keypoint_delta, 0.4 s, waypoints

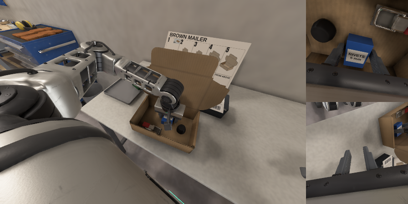R 352 275 23, -41 87 27, -73 -49 47, 30. L 73 414 271, 8 98 19, -92 0 39, 62. Base. Head 36 48. Camera 1286, 0 74 67, 100 0 0

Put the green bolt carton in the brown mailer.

R500500500 L500494499496500502504500498 B500500500 E501500
